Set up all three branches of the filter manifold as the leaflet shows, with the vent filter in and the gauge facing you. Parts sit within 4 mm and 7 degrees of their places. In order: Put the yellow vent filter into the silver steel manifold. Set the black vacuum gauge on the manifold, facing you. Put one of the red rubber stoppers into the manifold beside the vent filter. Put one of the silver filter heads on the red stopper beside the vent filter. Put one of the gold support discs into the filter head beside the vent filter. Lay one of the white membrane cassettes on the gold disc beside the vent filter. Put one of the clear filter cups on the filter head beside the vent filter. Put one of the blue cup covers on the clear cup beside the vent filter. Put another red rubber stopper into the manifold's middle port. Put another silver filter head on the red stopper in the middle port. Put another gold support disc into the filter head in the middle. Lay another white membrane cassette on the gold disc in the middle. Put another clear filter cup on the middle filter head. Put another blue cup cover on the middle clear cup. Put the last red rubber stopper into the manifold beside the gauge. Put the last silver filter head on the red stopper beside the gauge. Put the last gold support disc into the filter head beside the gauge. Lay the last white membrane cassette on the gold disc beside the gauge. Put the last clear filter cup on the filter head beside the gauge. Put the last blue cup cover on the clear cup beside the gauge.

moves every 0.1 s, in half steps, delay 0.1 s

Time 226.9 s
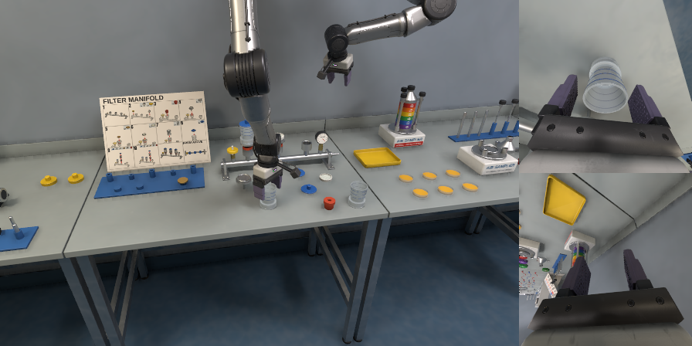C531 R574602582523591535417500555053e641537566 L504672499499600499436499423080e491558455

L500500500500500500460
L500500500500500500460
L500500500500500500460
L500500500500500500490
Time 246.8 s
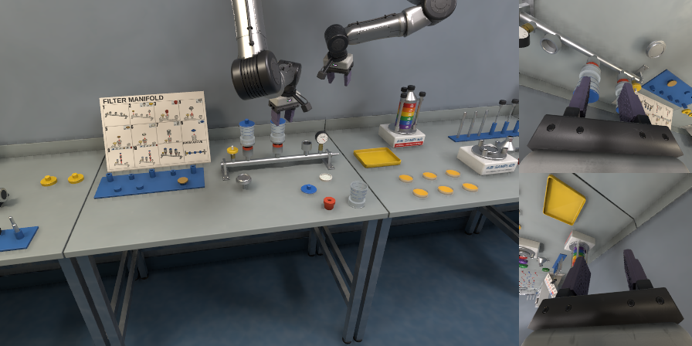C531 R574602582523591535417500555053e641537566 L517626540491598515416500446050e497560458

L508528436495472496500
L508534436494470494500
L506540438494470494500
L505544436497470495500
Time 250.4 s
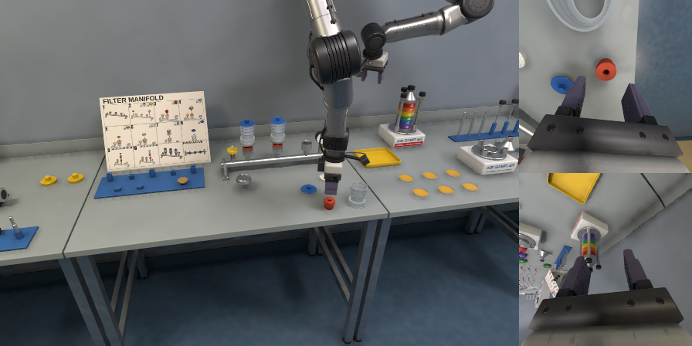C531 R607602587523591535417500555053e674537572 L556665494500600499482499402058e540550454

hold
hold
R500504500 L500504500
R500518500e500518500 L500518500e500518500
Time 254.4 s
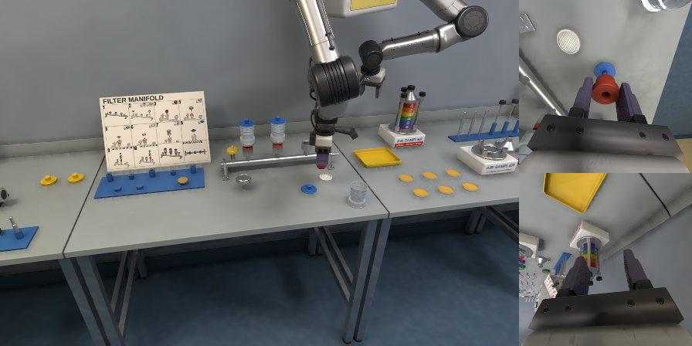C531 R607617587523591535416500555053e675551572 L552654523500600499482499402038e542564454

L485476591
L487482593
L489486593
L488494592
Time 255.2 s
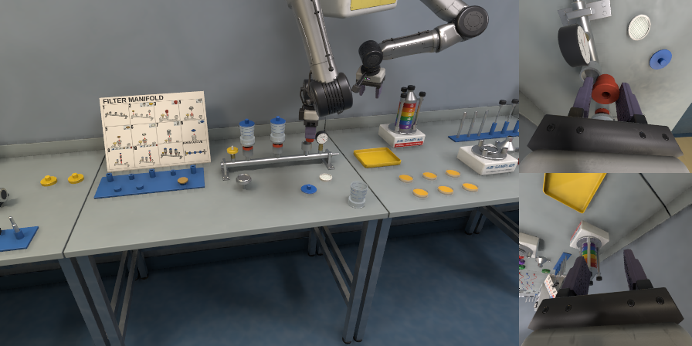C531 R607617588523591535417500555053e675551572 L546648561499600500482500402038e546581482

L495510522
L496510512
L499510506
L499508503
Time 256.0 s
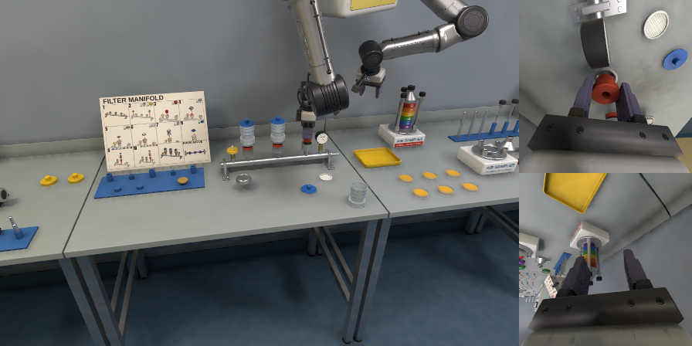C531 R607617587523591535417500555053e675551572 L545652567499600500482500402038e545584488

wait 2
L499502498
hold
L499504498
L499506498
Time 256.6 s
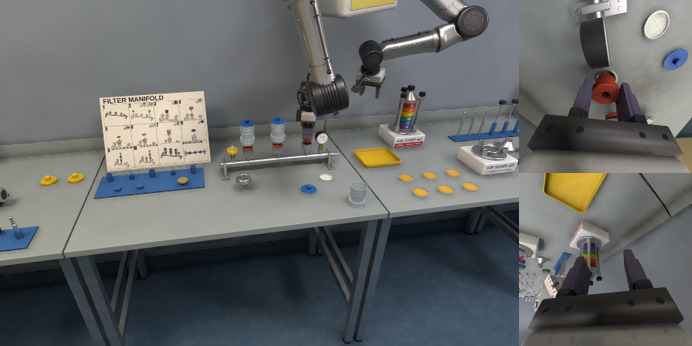C531 R607617587523591535417500555053e675551572 L544652567499600500482500402038e545584488

L499508498
L500508500
L500508500
L500508500
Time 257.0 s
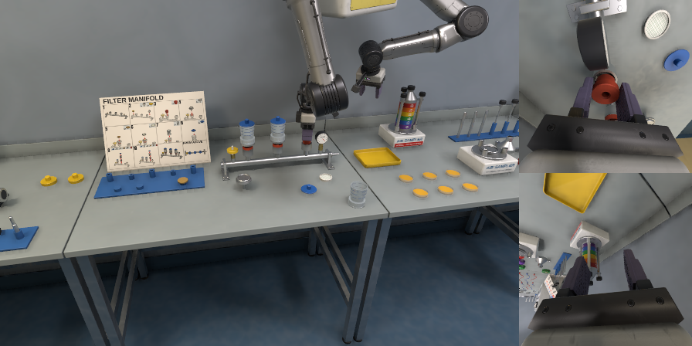C531 R607617587523591535416500555053e675551572 L544654566499600500482500402038e545584488

L499508498
L499508498
L499510498
L499510498
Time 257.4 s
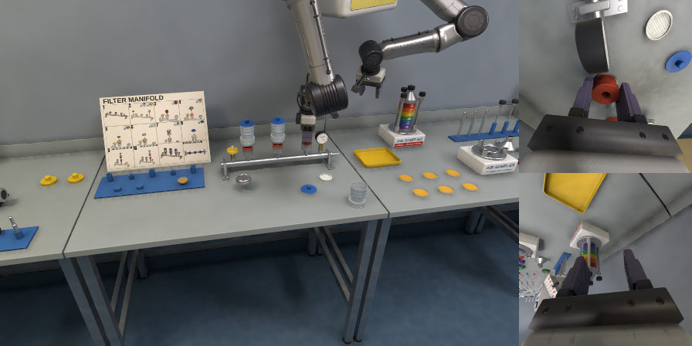C531 R607617588523591535417500555053e675551572 L544656567500600500482500402038e545584488

L497510499
L497510499
L499508498
L499506498
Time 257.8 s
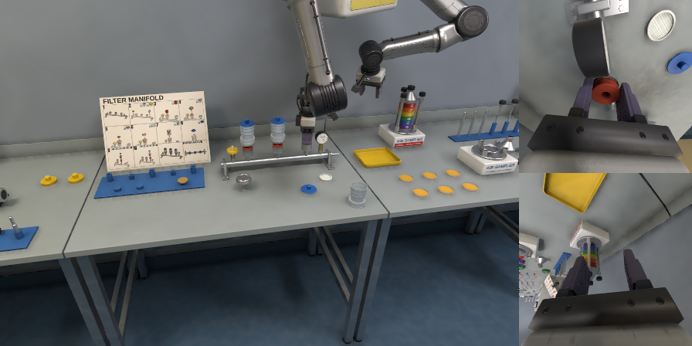C531 R607617588523591535417500555053e675551572 L544658567500600500482500402038e544585489

L499506498
L499506498
hold
L499502498
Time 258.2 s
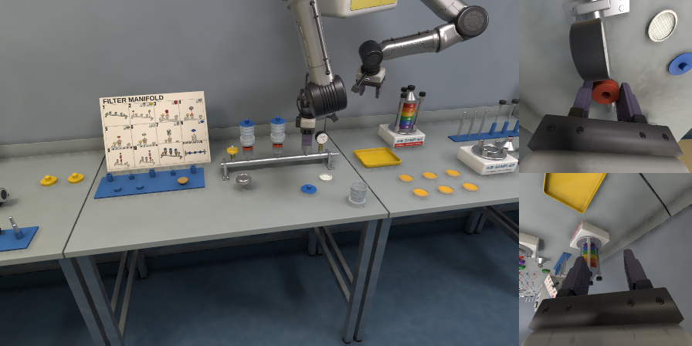C531 R607617588523591535417500555053e675551572 L544659567500600500482500402038e544585490

L499504498
hold
L499506498
L500506496
L499500498
hold
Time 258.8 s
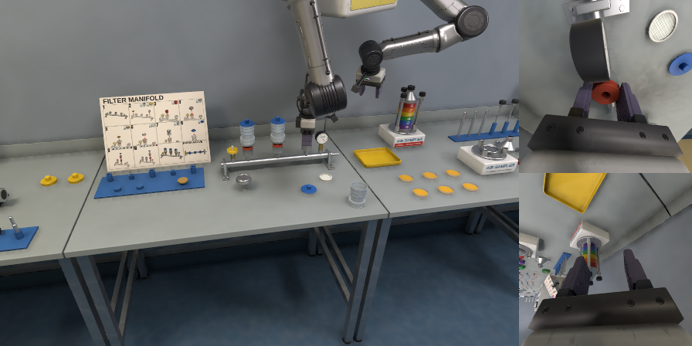C531 R607617588523591535416500555053e675551572 L544659567500600500483500402038e544585490

L499500498
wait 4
L498504497
L498508497
L498512497
hold
hold
L498510497
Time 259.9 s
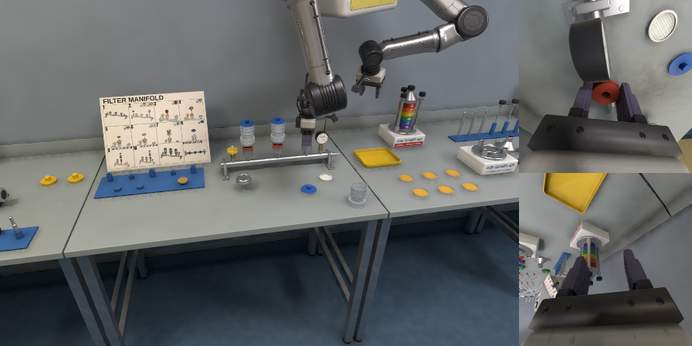C531 R607617588523591535416500555053e675551572 L544659567500600500482500402038e544585490

hold
hold
hold
L499502498
L500504496500500500514
L500504496500500500508
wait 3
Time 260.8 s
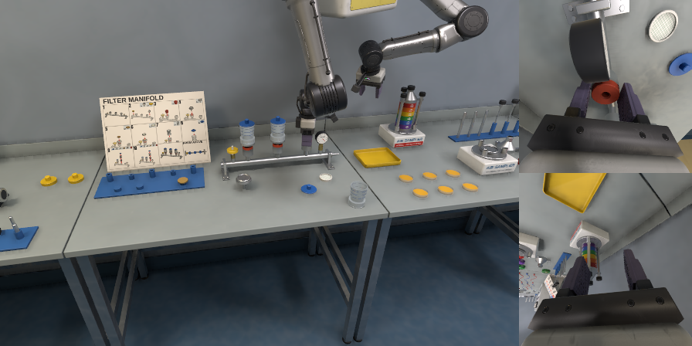C531 R607617588523591535417500555053e675551572 L544660566500600500482499402049e544585490

hold
hold
L500496500
L498494501500500500460
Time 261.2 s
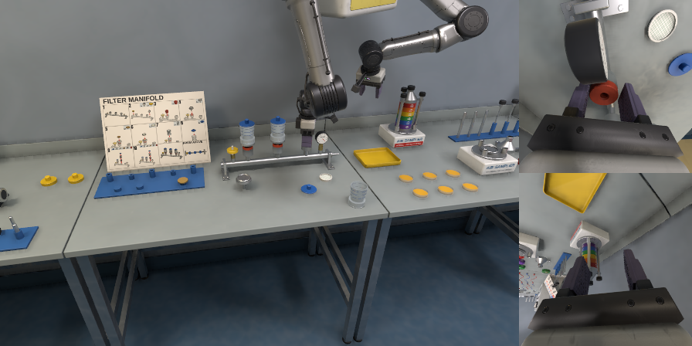C531 R607617588523591535417500555053e675551572 L544660566500600500482500402047e544585490

L498496501500500500460
L498496497500500500460
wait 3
L499500498
hold
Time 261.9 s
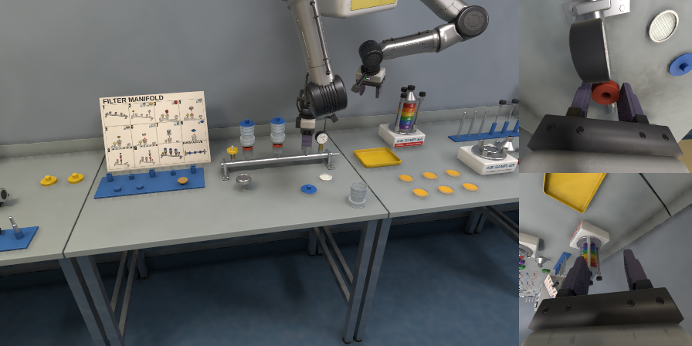C531 R607617588523591535417500555053e675551572 L544660567500600500483500402041e544585490

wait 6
L500500500500500500514
L500500500500500500507
hold
hold
hold
hold
hold
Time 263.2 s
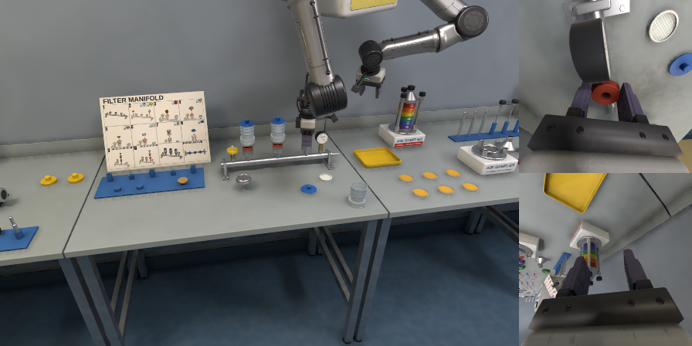C531 R607617587523591535417500555053e675551572 L544660567500600500483500402041e544585490

hold
L500498500
L499492498
L500488496
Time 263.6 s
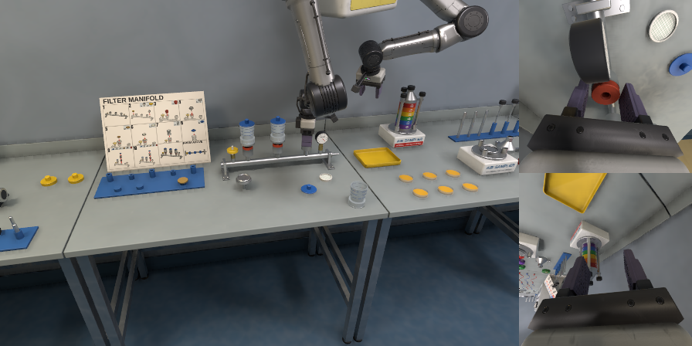C531 R607617587523591535417500555053e675551572 L544659567500600500483500402048e545585490

hold
L500498500
hold
hold
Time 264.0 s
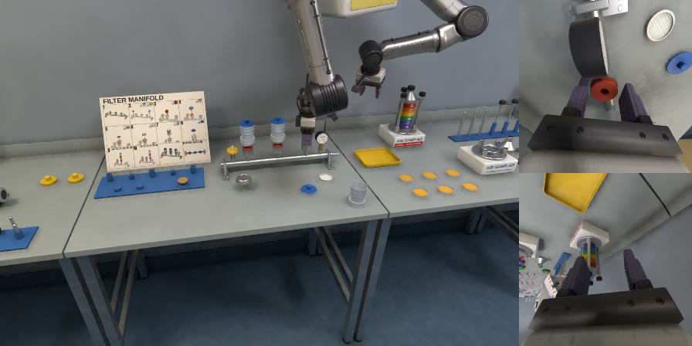C531 R607617587523591535417500555053e675551572 L544658566500600500483500402048e545584489

hold
L501504502
L499506503500500500460
L499504503500500500460
L500500500500500500460
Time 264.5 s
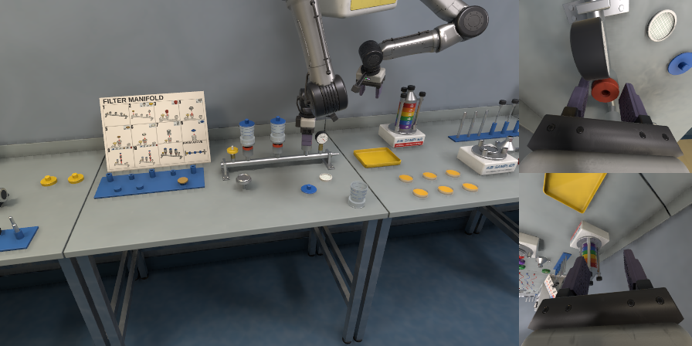C531 R607617587523591535416500555053e675551572 L544659567500600500483500402048e545584489

L500500500500500500460
L500500500500500500461
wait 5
L500502500
hold
L499504498
hold
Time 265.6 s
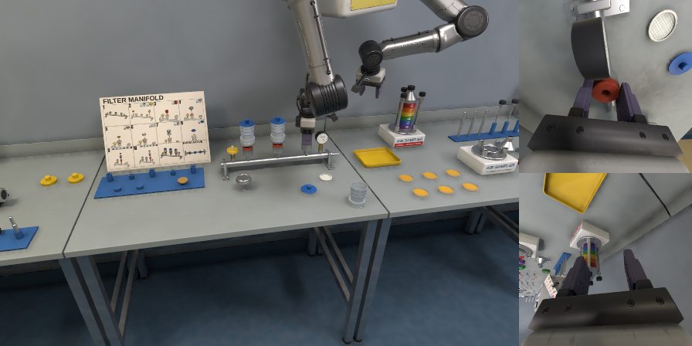C531 R607617587523591535417500555053e675551572 L544659567500600500483500402038e545585490

hold
L500506500
hold
L500500500
hold
hold
hold
hold
hold
hold
hold
hold
L500498500
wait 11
L500496500
hold
hold
L500496500500500500515
L500496500500500500510
hold
hold
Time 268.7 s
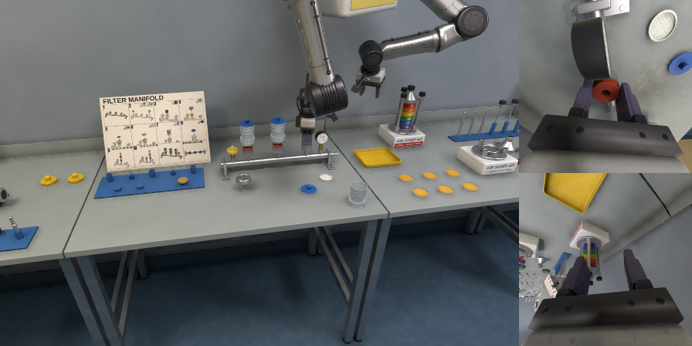C531 R607617587523591535417500555053e675551572 L544659567500600500483500402039e545585490

hold
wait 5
L500502500
hold
hold
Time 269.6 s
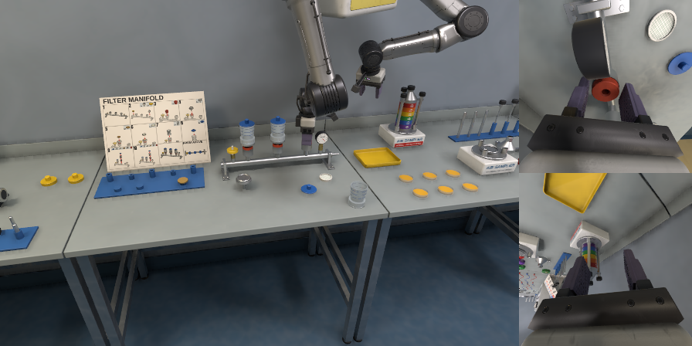C531 R607617587523591535417500555053e675551572 L544658567500600500483500402048e545584490

L500498500
L497484499
L496470498
L494468483
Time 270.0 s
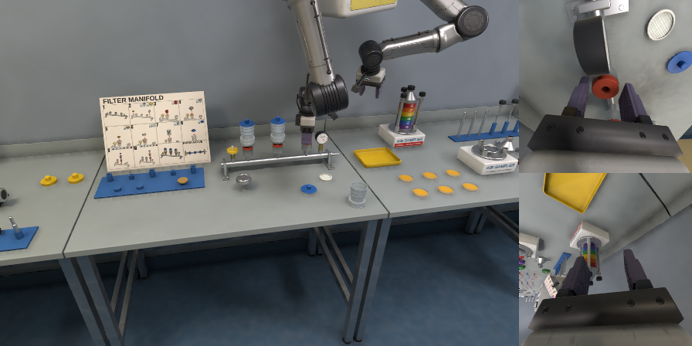C531 R607617587523591535417500555053e675551572 L544656567500600500482500402048e545584489

L493474462498500501500
L493484439
L491490424
L489494413
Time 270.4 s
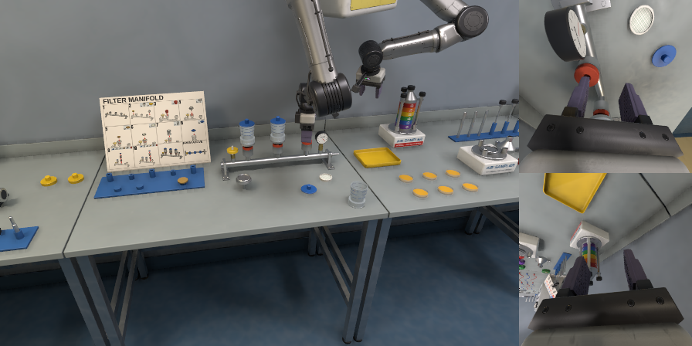C531 R607617588523591535417500555053e675551572 L542651557499600499483499402048e545581481

L485496411500500500538e473464422
L474500420
L459504434
L444508450
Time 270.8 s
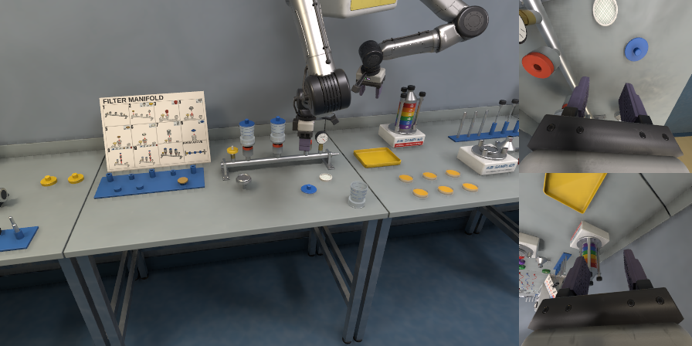C531 R607617587523591535417500555053e675551572 L538650539499600499483499402050e540574465

L427510461
L416512467
L412512472e432492481
L412512474
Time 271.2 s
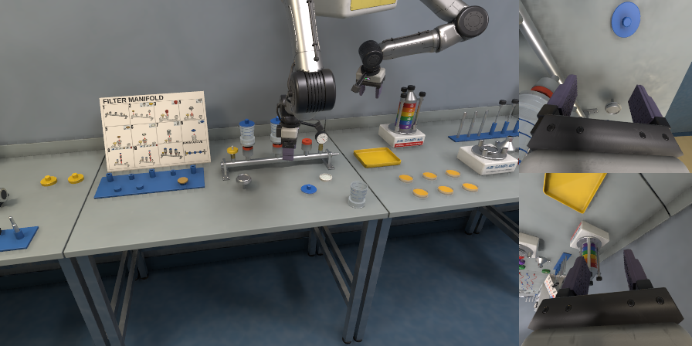C531 R607617587523591535416500555053e675551572 L521653530500600499483499402085e529570458

L411514477
L410518480
L410522483
L414528490
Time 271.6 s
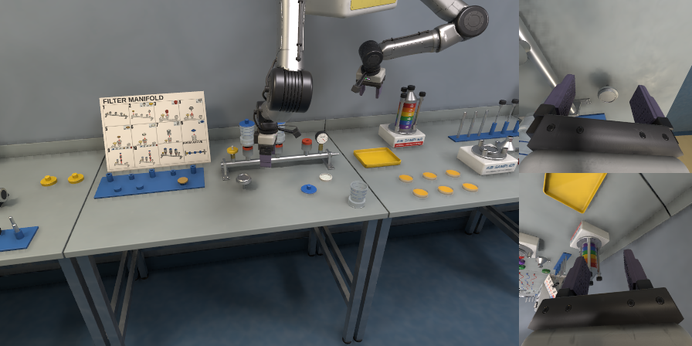C531 R607617587523591535416500555053e675551572 L502656525500600499483499402086e515569456

L420536493
L431546495
L446552496
L467548499
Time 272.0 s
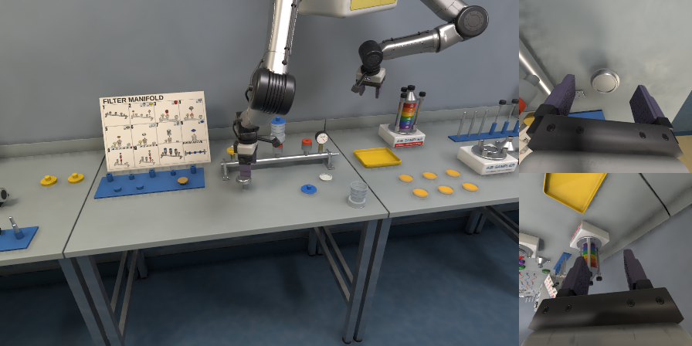C531 R607617587523591535416500555053e675551572 L485665524500600499483499402086e505571459

L484542501
L496534500
L498526501
L500518500
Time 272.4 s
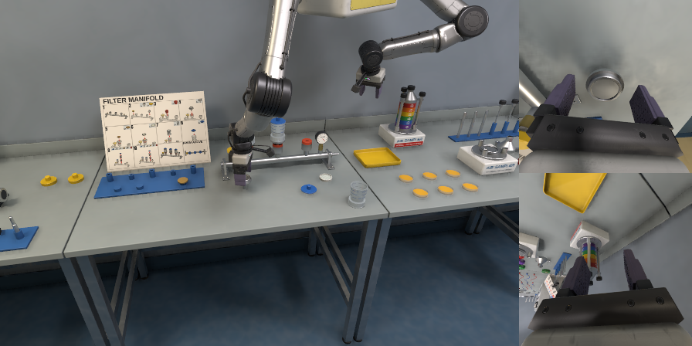C531 R607617587523591535416500555053e675551572 L482674524500600499483499402086e503575465

L498512501
L498510501
L500510500
L502506499
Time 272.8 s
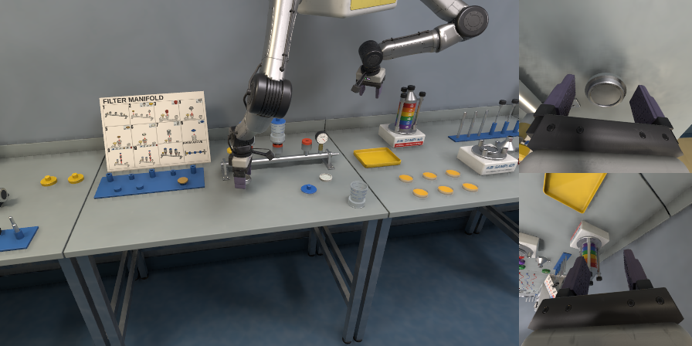C531 R607617587523591535417500555053e675551572 L481677524499600499482499402086e504576467

L502502499
hold
hold
L500500500500500500460
L500500500500500500460
L500500500500500500460
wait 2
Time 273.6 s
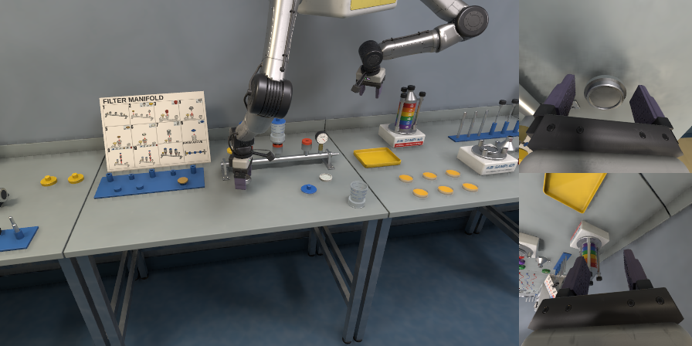C531 R607617587523591535417500555053e675551572 L482678524499600499482499402086e504577467

L500500500500500500460
L500500500500500500460
L500500500500500500460
L500500500500500500490
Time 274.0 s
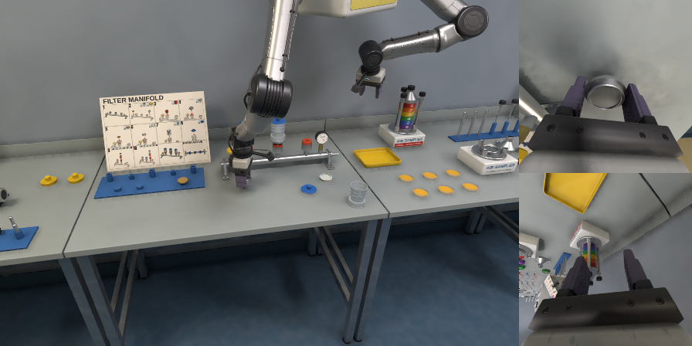C531 R607617587523591535417500555053e675551572 L482678524499600499482499402058e504577467

L500500500500500500490
L500500500500500500490
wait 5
L500484500
L502466499e491484477
L508454498
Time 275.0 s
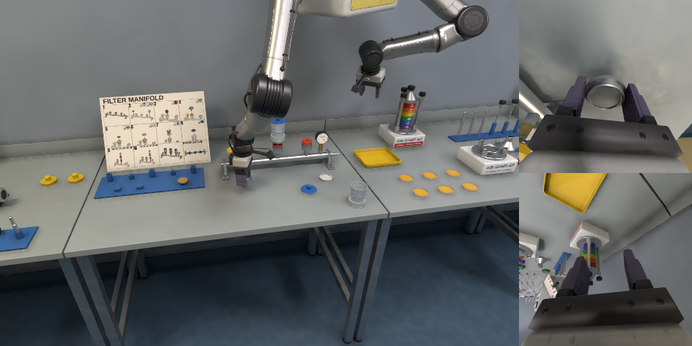C531 R607617588523591535417500555053e675551572 L482675524499600499483499402057e504576467

L516446499
L534442502
L554444504
L571452505
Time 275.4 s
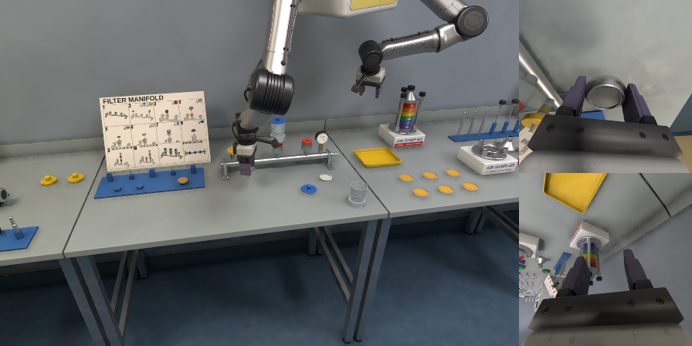C531 R607617587523591535417500555053e675551572 L487663524499600499482499402057e504571460

L581456506
L585458509
L584460511
L584464519
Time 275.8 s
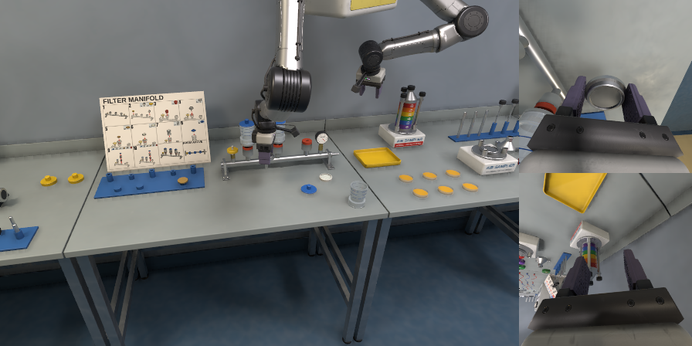C531 R607617587523591535417500555053e675551572 L505653525499600499482499402057e514569455

L582468523e549502503
L585474528
L584478530
L586480534501500497500
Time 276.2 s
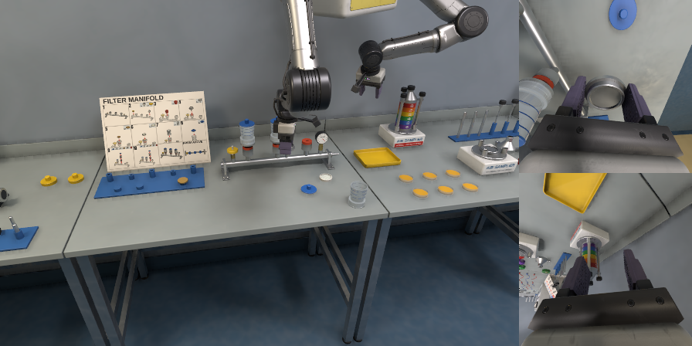C531 R607617587523591535417500555053e675551572 L523647531499600499483499402057e526569455

L582482539
L567484548
L552486557e540522546
L533490573
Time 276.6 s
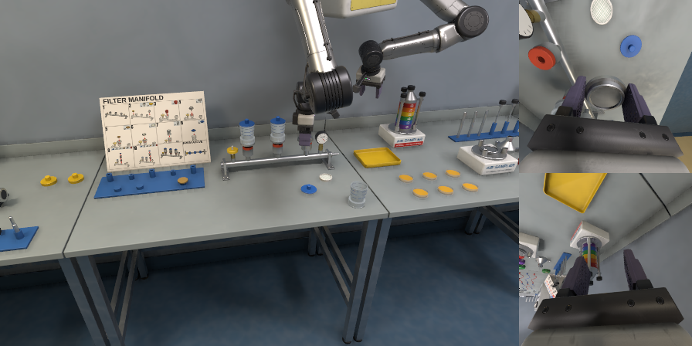C531 R607617587523591535417500555053e675551572 L540643540500600500482500402057e540571461

L522496585
L512500589
L507504580
L502506560
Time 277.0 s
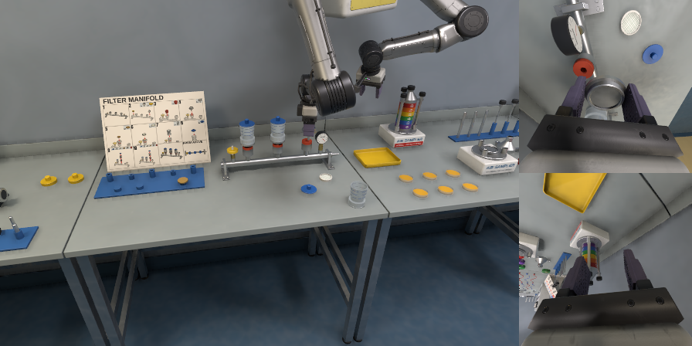C531 R607617588523591535416500555053e675551572 L544643558500600499483499402057e546578476

L500506542
L499508524
L498510513
L499510506
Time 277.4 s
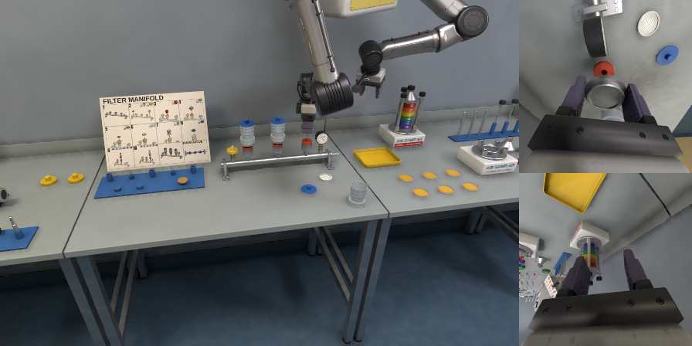C531 R607617588523591535416500555053e675551572 L544645566500600499482500402057e547582486

L500510500
L500506500
hold
hold
